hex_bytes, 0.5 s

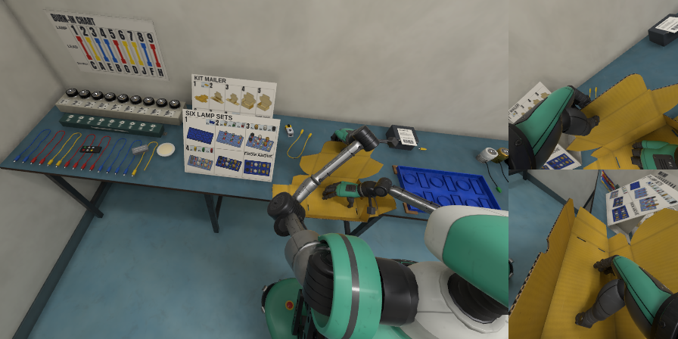R 419 931 491, 0 100 6, -93 -2 37, 96, tips 16 -9 122, 21 106 124, 4 106 125, -13 107 121, -28 105 102. L 385 698 598, 0 100 5, -7 5 -100, 0, tips 16 -45 123, 21 -57 125, 5 -58 122, -12 -58 120, -27 -59 109. Base. Camera 1746, 4 82 58, 100 -5 0

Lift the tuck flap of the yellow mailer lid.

8007F978180A810828000800800800800800800800800800800800800800800800800800800800800800FFF7FC80C80C8008008008008008007FD7F4801800800800800800800
